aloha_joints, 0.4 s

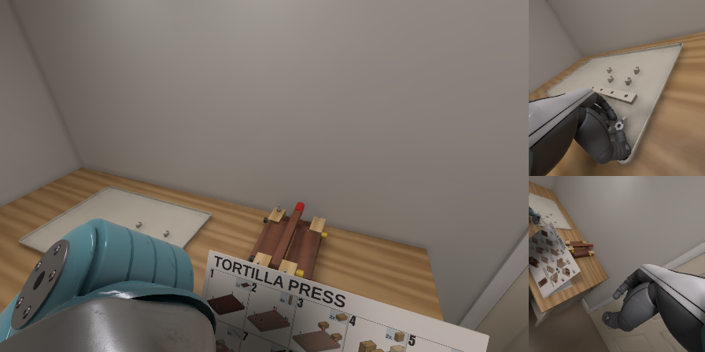R joints 111 33 -38 79 100 -115 -1, 418 -200 584, 0 0 -100, 50 87 0, 17, tips 15 24 124, 15 69 125, 7 44 74. L joints -45 3 65 108 28 -48 51, 10 638 2, 28 4 -96, 12 -99 0, 12, tips 17 -28 106, 17 -67 108, 6 -44 74. Torso joints 394. Base. Head 60 31. Camera 86 78 614, 43 74 -52, 87 -50 0
[-0.789, 0.049, 1.130, 1.878, 0.497, -0.837, 0.892, 0.13, 0.017, -0.028, 0.106, 0.017, -0.067, 0.108, 0.006, -0.044, 0.074, 1.930, 0.579, -0.661, 1.376, 1.747, -2.007, -0.019, 0.18, 0.015, 0.024, 0.124, 0.015, 0.069, 0.125, 0.007, 0.044, 0.074, 0.394, 0.000, 0.000, 0.000, 1.048, 0.545]

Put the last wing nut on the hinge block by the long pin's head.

[-0.776, 0.044, 1.125, 1.872, 0.480, -0.830, 0.894, 0.05, 0.018, -0.032, 0.106, 0.019, -0.059, 0.108, 0.006, -0.044, 0.074, 1.931, 0.576, -0.662, 1.374, 1.746, -2.007, -0.018, 0.18, 0.015, 0.024, 0.124, 0.015, 0.070, 0.125, 0.007, 0.044, 0.074, 0.394, 0.000, 0.000, 0.000, 1.048, 0.545]
